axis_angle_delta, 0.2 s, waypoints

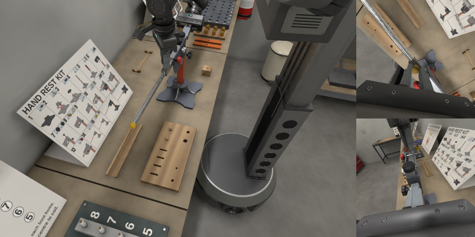R 383 -53 263, 22 88 -42, 97 -24 0, 0. L 428 141 296, -1 -2 -100, 43 -90 2, 18. Base. Camera 329 781 771, 5 -64 -77, -100 -9 1

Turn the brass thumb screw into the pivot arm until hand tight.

right position: 0.0 0.1 0.0; gripper: 0.0
left position: 0.0 0.0 -0.1; rotation: 0.09 0.36 0.93 0.1; gripper: 3.3
base: 0.0 0.0 0.0
